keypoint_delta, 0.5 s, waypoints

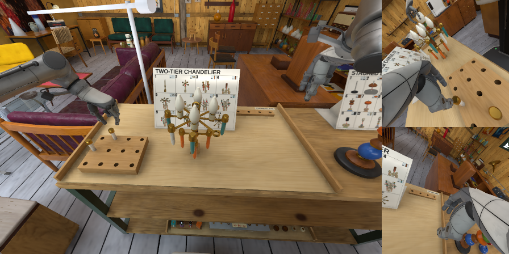R 361 222 409, 0 100 0, 46 0 89, 46, tips 13 19 134, 25 82 135, 7 82 135, -11 44 71. L -334 391 458, 0 100 0, -100 0 5, 21, tips 14 -25 134, 16 -77 135, 7 -47 80, -11 -43 71. Base. Camera 1336, 0 67 74, 100 0 0

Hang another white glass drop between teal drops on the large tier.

R501501500499500500499500500t500499500i500500500r500500499 L488507499503500498494500498t500500500i500500500m500500500r500500500 B500500500
